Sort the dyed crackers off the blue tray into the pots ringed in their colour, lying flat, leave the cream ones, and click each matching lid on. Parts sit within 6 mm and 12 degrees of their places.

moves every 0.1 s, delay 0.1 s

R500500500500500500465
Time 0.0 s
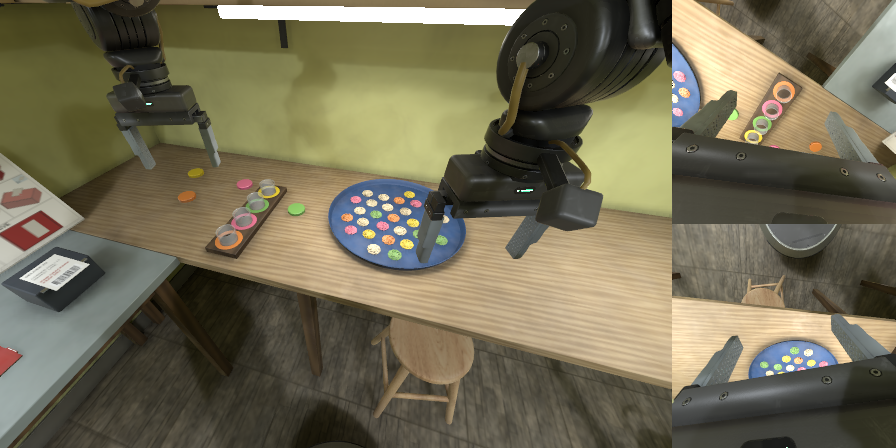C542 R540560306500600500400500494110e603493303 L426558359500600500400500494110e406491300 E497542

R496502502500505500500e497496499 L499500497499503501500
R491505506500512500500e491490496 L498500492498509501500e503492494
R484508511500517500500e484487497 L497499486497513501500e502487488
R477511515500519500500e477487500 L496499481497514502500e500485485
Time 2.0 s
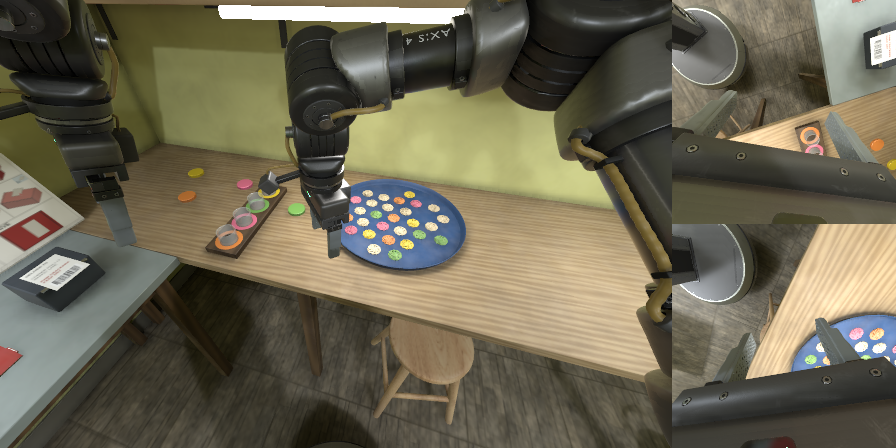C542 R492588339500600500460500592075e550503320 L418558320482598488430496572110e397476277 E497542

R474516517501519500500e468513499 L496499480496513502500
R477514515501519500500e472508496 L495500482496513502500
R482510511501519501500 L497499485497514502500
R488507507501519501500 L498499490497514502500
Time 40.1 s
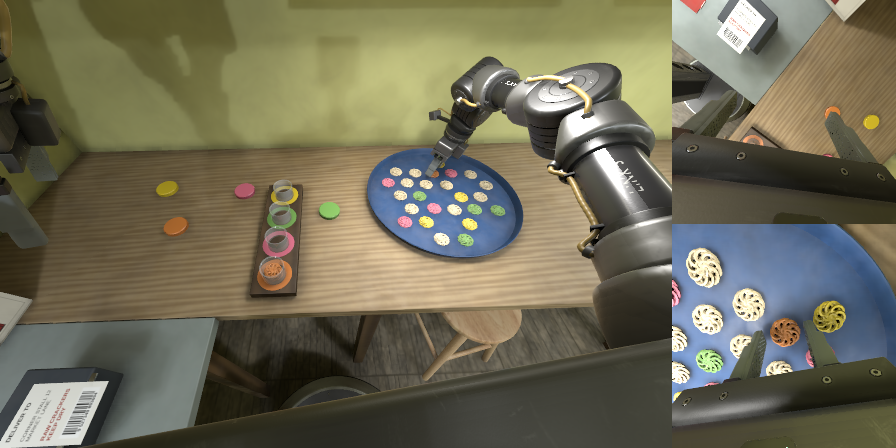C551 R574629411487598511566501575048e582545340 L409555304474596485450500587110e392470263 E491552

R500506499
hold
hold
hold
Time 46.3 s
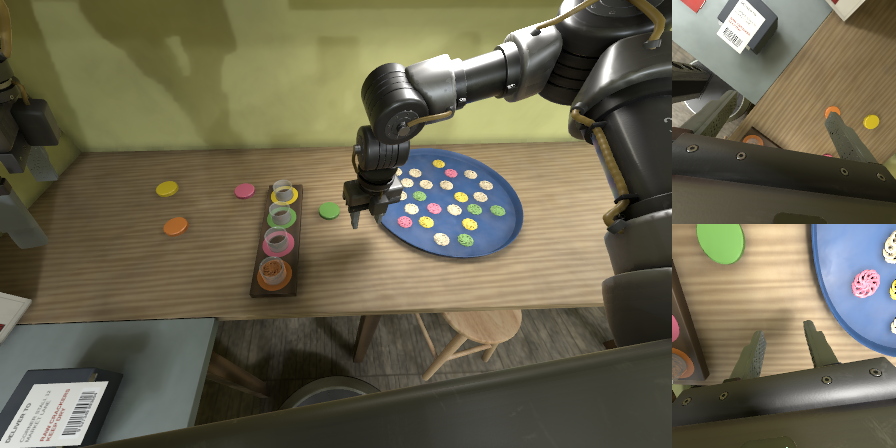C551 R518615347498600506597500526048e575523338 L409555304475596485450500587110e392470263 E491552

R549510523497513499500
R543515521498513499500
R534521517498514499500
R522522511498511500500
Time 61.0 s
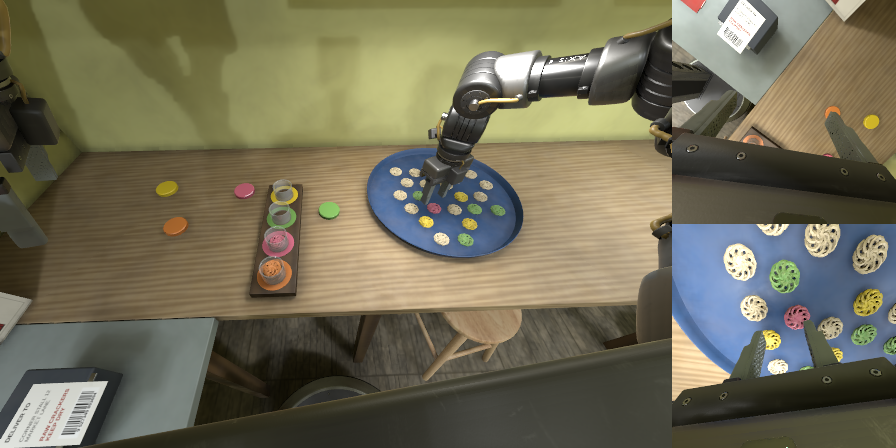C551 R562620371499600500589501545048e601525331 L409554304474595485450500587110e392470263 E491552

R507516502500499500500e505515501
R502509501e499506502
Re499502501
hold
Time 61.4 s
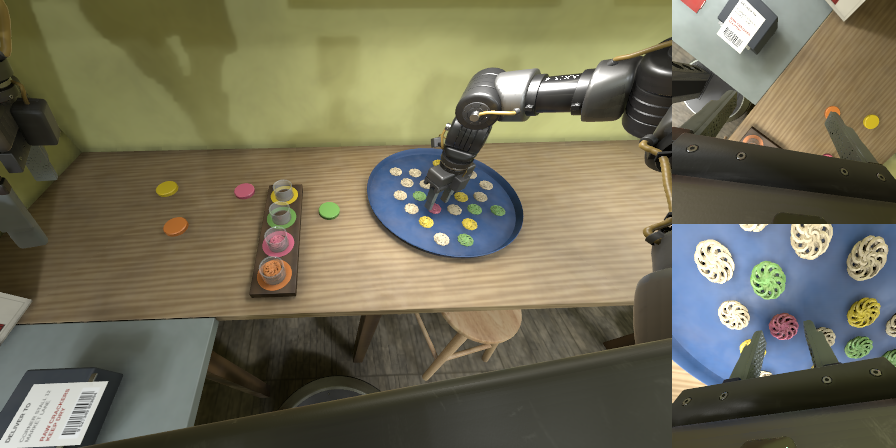C551 R567628373500600500588500548048e603531331 L409555304474595485450500587110e392470263 E491552

hold
R500504500
R500509500
R500511500
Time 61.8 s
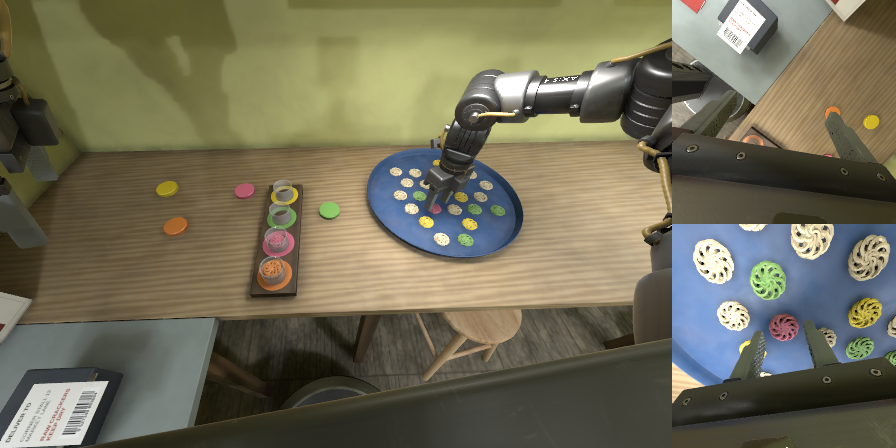C551 R567628373500600500588500548048e603532331 L409555304474596485450500587110e392470263 E491552

R500509500
R500505499
hold
R500500500
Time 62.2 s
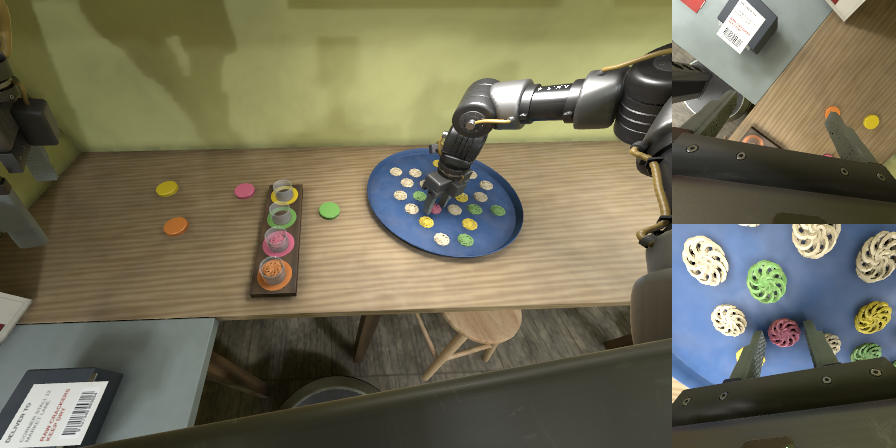C551 R567632372500600500588500548048e603534332 L409555304474596485450500587110e392470263 E491552

hold
R500500500500500500488
hold
hold
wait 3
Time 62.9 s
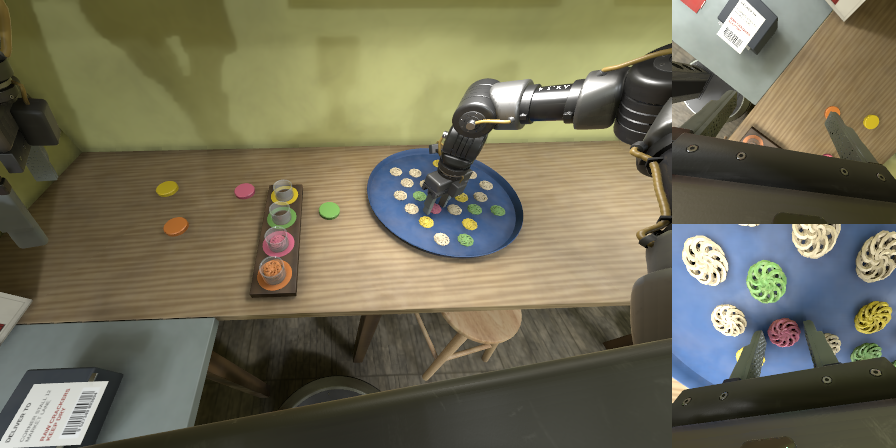C551 R567632372500600500588500548047e603534332 L409555304474595485450500587110e392470263 E491552

hold
hold
R500498500
R498489499
R495478498
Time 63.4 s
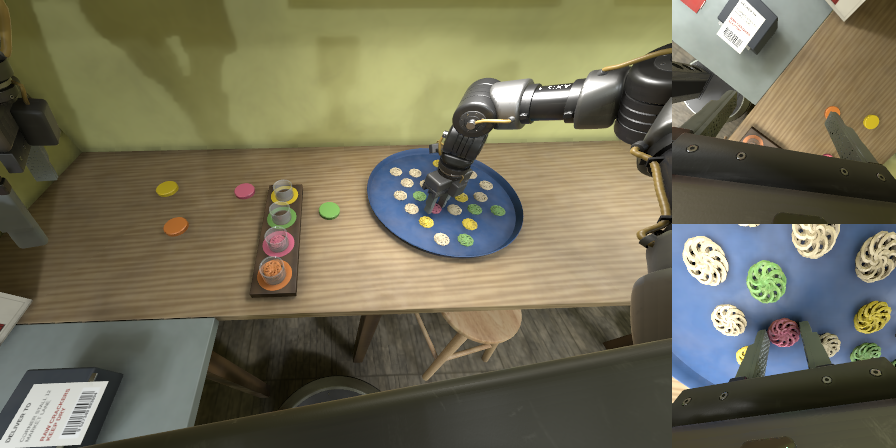C551 R567632372500600500588500548039e603534332 L409555304474595485450500587110e392470263 E491552

R485469495
R473466492
R461472488
R454482486
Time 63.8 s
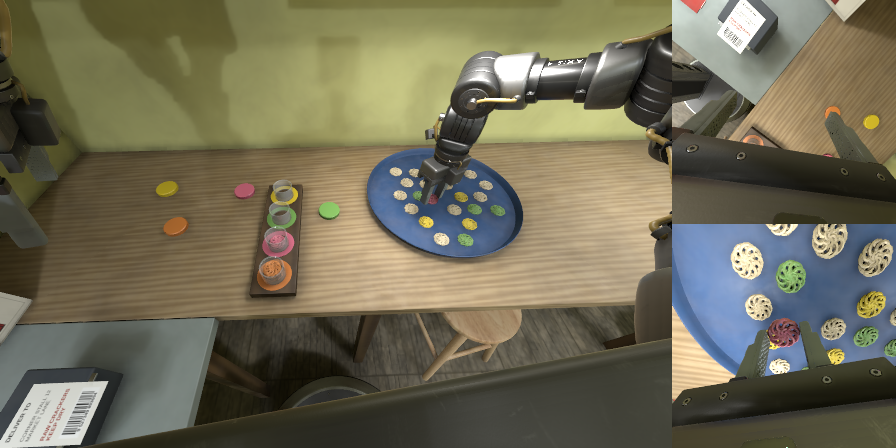C551 R559619370500600500588500548039e601527331 L409555304474595485450500587110e392470264 E491552

R450491485e469491510
R448496484e465494511
R447499483e463497511
R447500483
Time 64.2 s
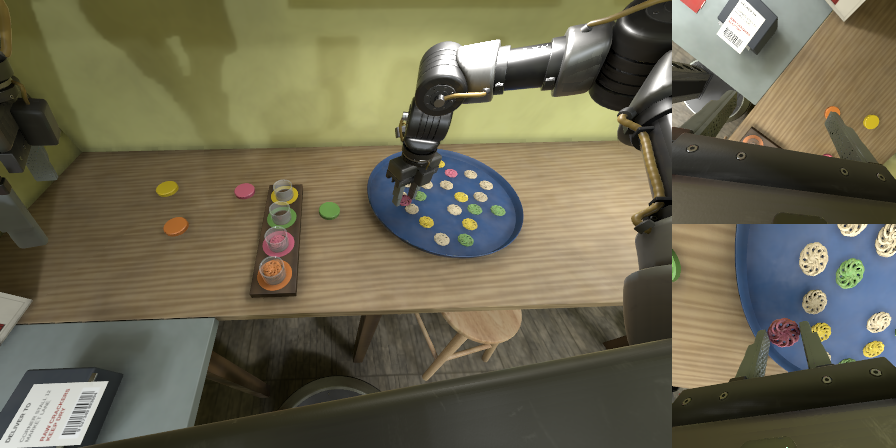C551 R538615363500600500588500548039e589523335 L409555304474595485450500587110e392470263 E491552

R448500484
R448500484
R449500484
R449500484
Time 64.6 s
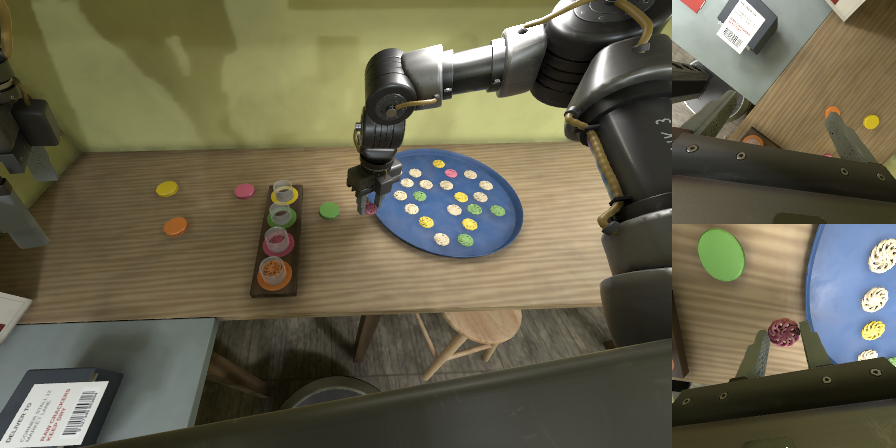C551 R516615357500600500588500548039e572524339 L409555304474595485450500587110e392470263 E491552

R448499484
R448500484e451499497
R447500483e451501495
R448500484e452503493
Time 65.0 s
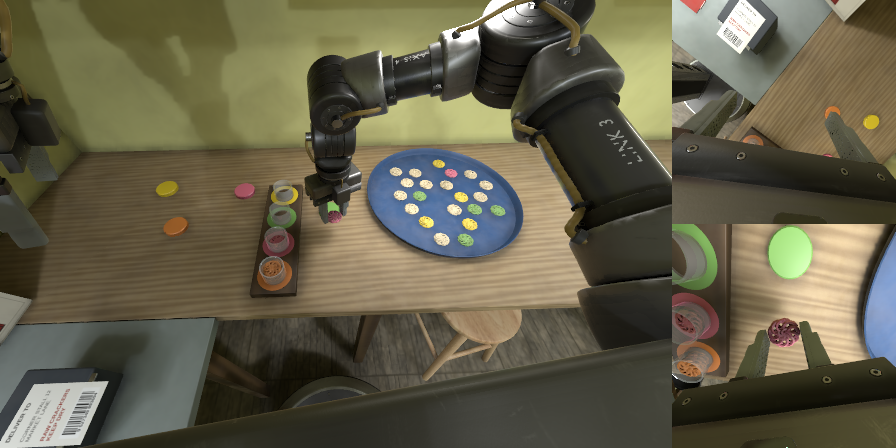C551 R494615350500600500588500548039e552524339 L409555304474595485450500587110e392470263 E491552

R448500484e452503490
R449500484
R454501485
R461503488
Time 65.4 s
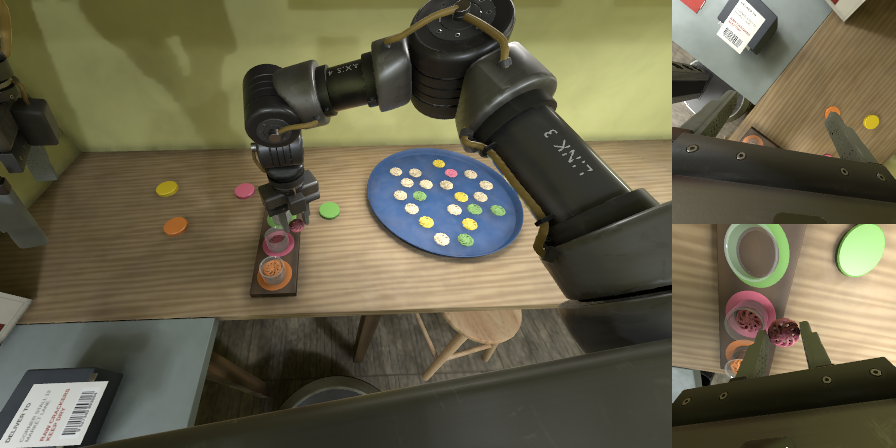C551 R474615344500600500588500548039e531526335 L409555304474595485450500587110e392470263 E491552

R474507492
R486509496
R495506499
hold
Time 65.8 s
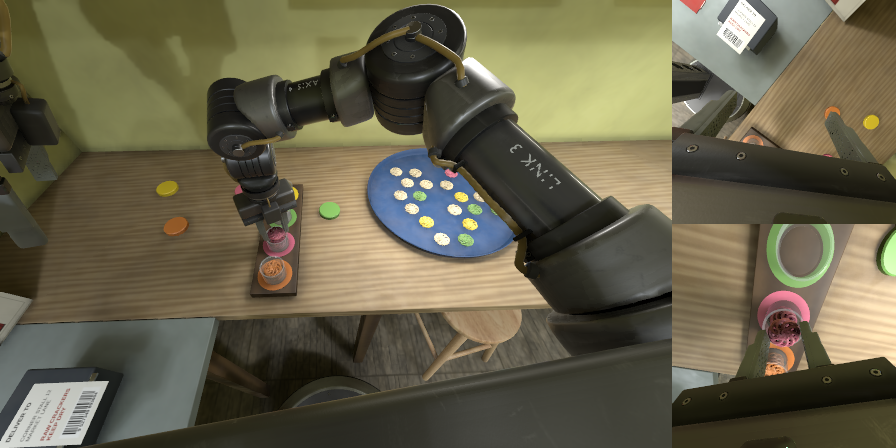C551 R462618340500600500588500548039e520529331 L409555304474596485450500587110e393470263 E491552

hold
hold
R500500500500500500509
hold
hold
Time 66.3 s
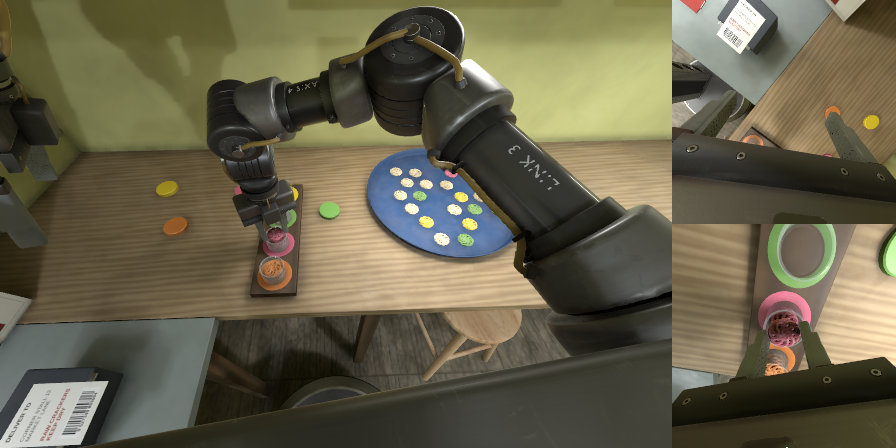C551 R462618340500600500588500548039e519529331 L409555304474596485450500587110e392470263 E491552

hold
R502499500
R507493503501500500500
R515488508502501501500
